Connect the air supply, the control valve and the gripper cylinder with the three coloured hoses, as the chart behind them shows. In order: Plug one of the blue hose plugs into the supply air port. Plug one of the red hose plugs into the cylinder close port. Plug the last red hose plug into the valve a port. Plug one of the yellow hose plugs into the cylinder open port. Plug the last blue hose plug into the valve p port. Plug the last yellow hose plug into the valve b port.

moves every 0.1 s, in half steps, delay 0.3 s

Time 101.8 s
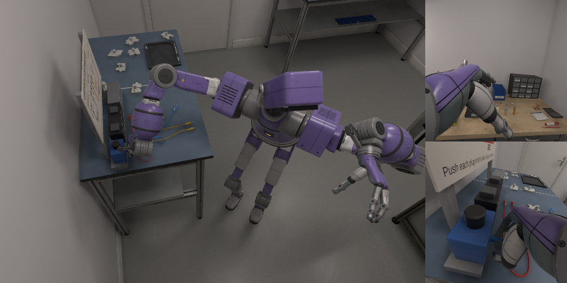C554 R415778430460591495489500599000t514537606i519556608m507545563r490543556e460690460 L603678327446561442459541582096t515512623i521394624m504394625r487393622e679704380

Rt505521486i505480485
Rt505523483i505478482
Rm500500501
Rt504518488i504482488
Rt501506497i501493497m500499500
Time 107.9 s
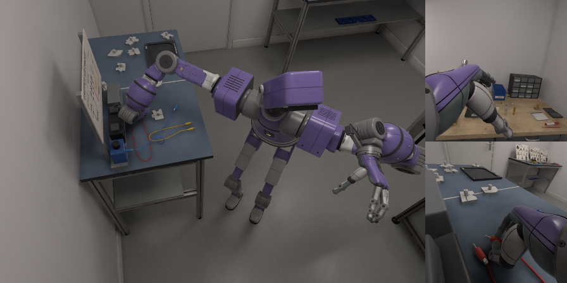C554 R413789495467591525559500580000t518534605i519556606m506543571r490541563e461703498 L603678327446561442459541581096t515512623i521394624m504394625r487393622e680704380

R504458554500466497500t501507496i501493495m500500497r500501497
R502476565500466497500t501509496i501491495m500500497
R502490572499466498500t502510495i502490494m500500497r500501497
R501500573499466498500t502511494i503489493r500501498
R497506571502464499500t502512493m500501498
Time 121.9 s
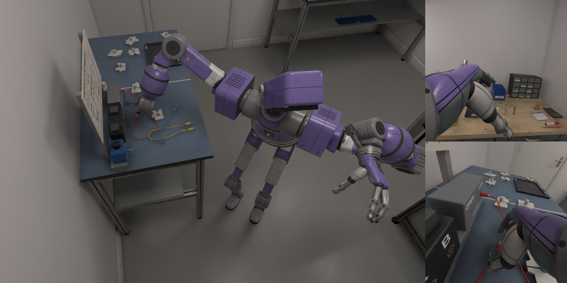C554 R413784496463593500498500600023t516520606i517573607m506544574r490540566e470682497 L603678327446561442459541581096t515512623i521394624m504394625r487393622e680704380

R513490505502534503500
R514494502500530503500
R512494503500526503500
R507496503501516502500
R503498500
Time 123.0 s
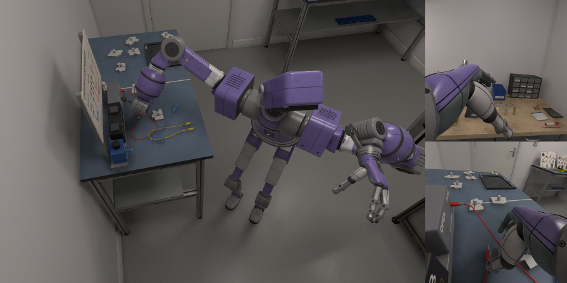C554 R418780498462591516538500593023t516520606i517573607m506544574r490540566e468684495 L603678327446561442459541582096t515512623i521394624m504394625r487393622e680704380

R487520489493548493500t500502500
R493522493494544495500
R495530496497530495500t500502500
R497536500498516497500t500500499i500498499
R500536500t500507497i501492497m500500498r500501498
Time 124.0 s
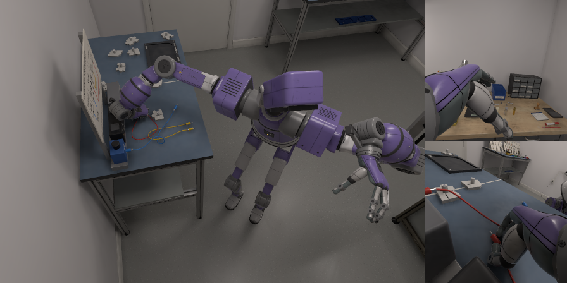C554 R415793495482595525580500560007t517530604i518562606m506544573r490541565e458710495 L603678327446561442459541582096t515512623i521394624m504394625r487393622e680704380

Rt499496502i499503501
Rt500496502
hold
R500506500t500496502i500502501
R500508500
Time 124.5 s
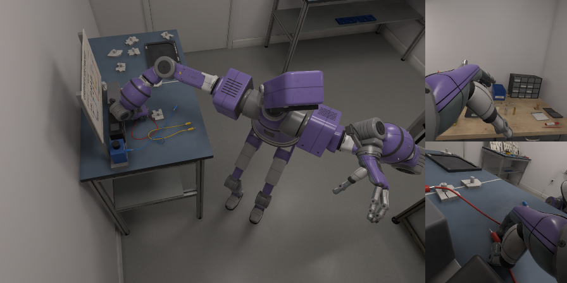C554 R415793495482595525580500560009t517530605i518565607m506544574r490541566e458710495 L603678327446561442459541582096t515512623i521394624m504394625r487393622e680704380

hold
Rt499499501i500499500
Rt499503500i500496499m500500498r500500498
Rt500507498i501493497m500500497r500500497
R500508503t500507498i501493497m500500497
R500506507t500504499i501496499m500500497r500500497
R500504507t499499502i499501502m500500497r500500497
Rt499496503i499503503m500500497
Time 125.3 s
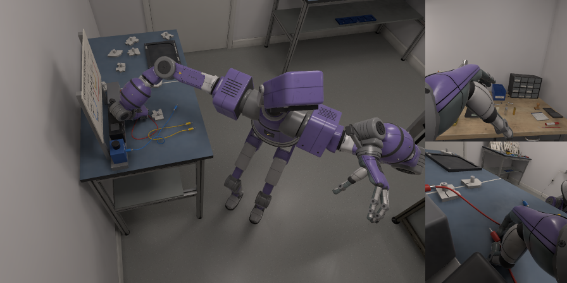C554 R414793495481595525580500560005t518532604i518561605m506544572r490541564e458711495 L603678327446561442459541582096t515512623i521394624m504394625r487393622e680704380

Rm500500499
Rt500498502i500502502m500500502r500500502
hold
hold
R501502502m500500502r500500502
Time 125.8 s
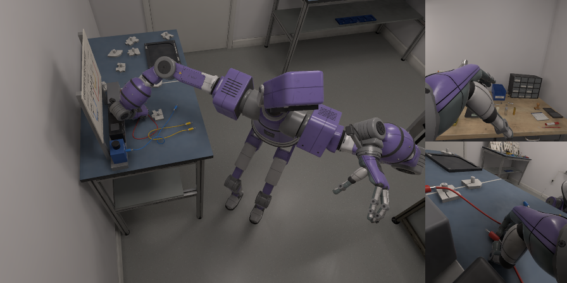C554 R414793496481595525580500560004t518533605i518561606m506544568r490541560e458711495 L603678327446561442459541582096t515512623i521394624m504394625r487393622e680704380

R500498500t499497501i499502501m500500502r500500502
R500496500t500496501i499503501m500500503r500500503
Ri499504500m500500503
R500498503500496500500
R499500506500492500500i500501500
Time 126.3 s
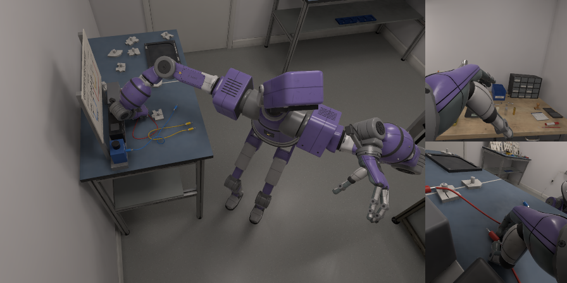C554 R415793496482595525580500560006t517532606i518562607m506543572r490541564e458710495 L603678327446561442459541582096t515512623i521394624m504394625r487393622e680704380

R497500507500492500500
R497500507500492500500
R498502504
R498504501
hold
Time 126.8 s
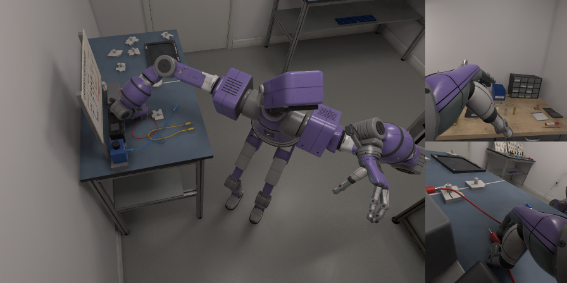C554 R414793497480595524577500564010t518529606i518565608m506543574r490541566e459709496 L603678327446561442459541581096t515512623i521394624m504394625r487393622e680704380

hold
Rt500499501
R500500503
Rt499499501
R501500504t499499501
R500502503
hold
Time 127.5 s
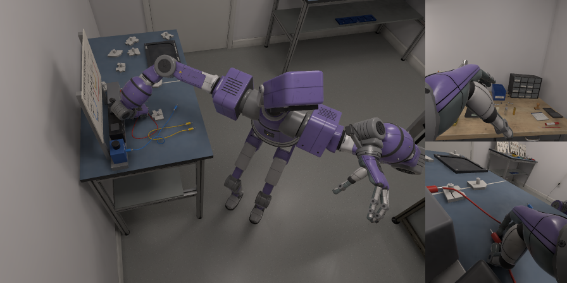C554 R414793497480595523576500565010t518529606i518565608m506543574r490541566e459708496 L603678327446561442459541582096t515512623i521394624m504394625r487393622e680704380

R500504500
Rt500499500
hold
R501504502
hold
Rt500499501
Rt500502501i500498500
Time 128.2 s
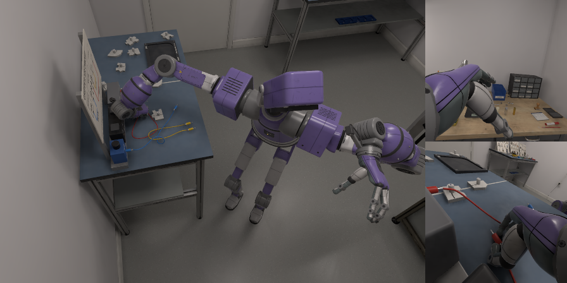C554 R414793498480595523576500565010t517529606i518565608m506543574r490541566e459708496 L603678327446561442459541582096t515512623i521394624m504394625r487393622e680704380

R500502500500498500500t500504500i500495500
hold
Rt500504500i501495500
Rt500499500i501495500
Rt501503499i501496498m500500499r500500499
Rt501509496i502491495m500500497r500500497
Rt501514494i502488493
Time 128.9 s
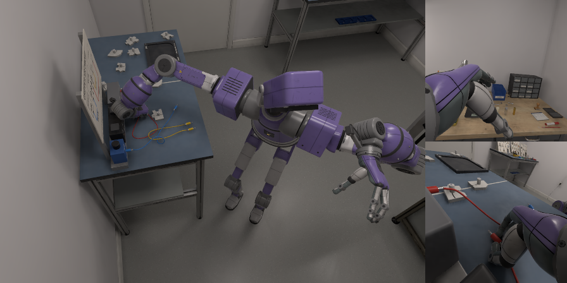C554 R414793498480595523576500565005t518532606i518560608m506543574r490541566e459708496 L603678327446561442459541582096t515512623i521394624m504394625r487393622e680704380

R500498500t501513494m500500497r500500497
R500488500t501508497i501492496m500500497r500500497
R500478500t501504499i501496498m500500497
R500466500500494500500m500500497r500500497
R500458500500486500500m500500497r500501497
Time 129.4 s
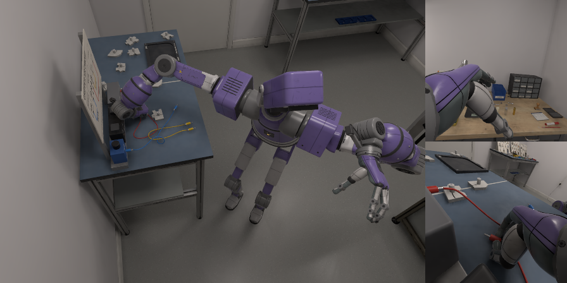C554 R414793498480595523576500565000t517536605i519556607m507543571r490541562e459708496 L603678327446561442459541582096t515512623i521394624m504394625r487393622e680704380

R500454500500476500500m500500497
R504456499499468498500t501506498i501494498m500500497r500501497
R510460493499466498500i501493497m500500497
R512462486499464498500t501508496i501492496r500501498
R518472477500464497500t501509496i501491495m500501498
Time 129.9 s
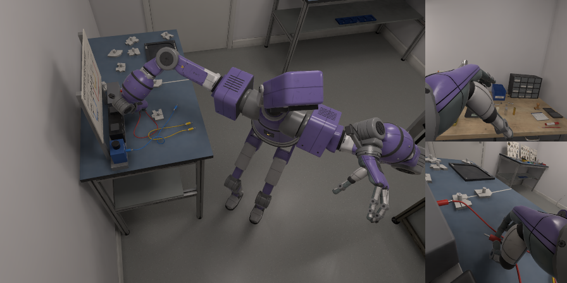C554 R414783498477595520566501575000t517535606i519557607m507544566r490542558e462698495 L603678327446561442459541581096t515512623i521394624m504394625r487393622e680704380

R522482469500464497500t502511495i502490494
R524492465499462498500t502512494i502489493
R523500464499464498500t503513493i503487492
R521504460499464498500
R514506461499464498500
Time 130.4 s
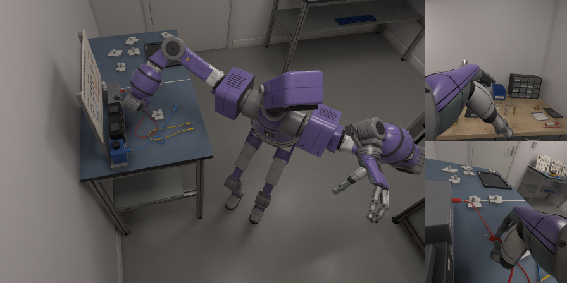C554 R419775491473596509533500594000t517536605i520556608m507545563r490543556e469682495 L603678327446561442459541581096t515512623i521394624m504394625r487393622e680704380

R499506461499462498500t503513493
R484506464499464498500t502512494i502489493
R472506471500464497500t502510495i502490494
R465508478500466497500t501506498i500493497m500501499
R466506483500474500500t502506497i497493496
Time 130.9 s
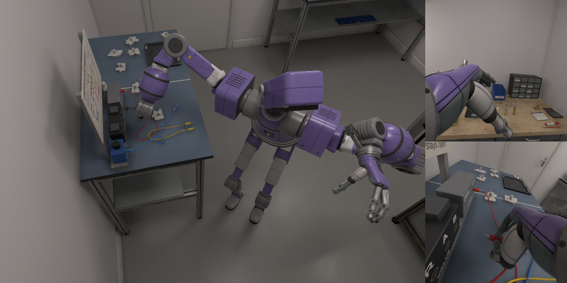C554 R420776480472596499499500600000t517536605i520556608m507545563r490543556e470680494 L603678327446561442459541581096t515512623i521394624m504394625r487393622e680704380

R471504487498484501500i500494497
R484502492
hold
R500500500
hold
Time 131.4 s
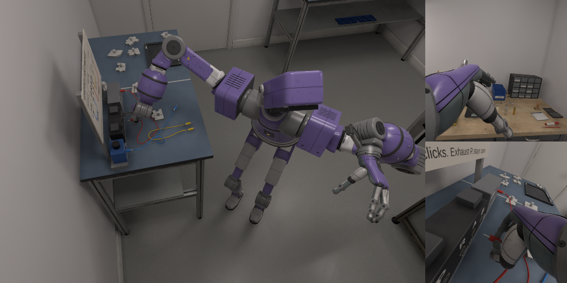C554 R413778475474596494479501598000t517536606i518556608m507546562r490543556e468682494 L603678327446561442459541582096t515512623i521394624m504394625r487393622e680704380

R498500501500498500500
R492500499502496496500
R485500496503496490500
R484500494
R487500495
R489500498
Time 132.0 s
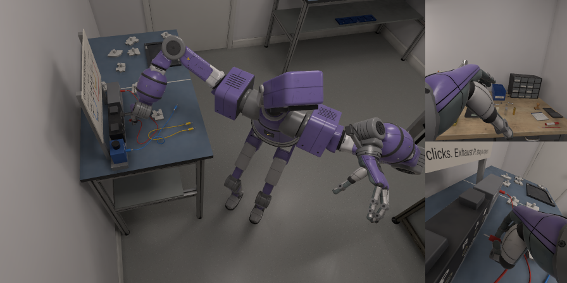C554 R412778475476597494477500597000t517536606i518556608m507546562r490543556e467683494 L603678327446561442459541582096t515512623i521394624m504394625r487393622e680704380

R490500497
R490500497
R492500499
Ri502493496m500500501
Rt502508497i502491495
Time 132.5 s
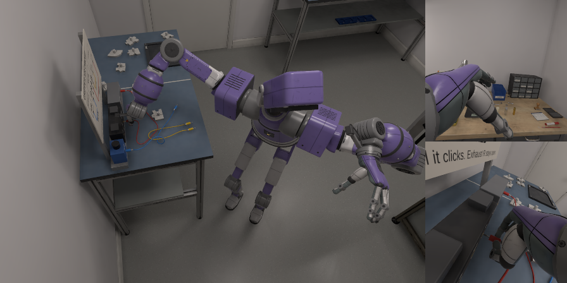C554 R409778474478597494477500597000t517536606i518556608m507546562r490543556e466685493 L603678327446561442459541582096t515512623i521394624m504394625r487393622e680704380

Rt502510496i502490494
Rt503511495i502489493
Rt503513494i502487492
R503500500t503513493i502486491
R508500501
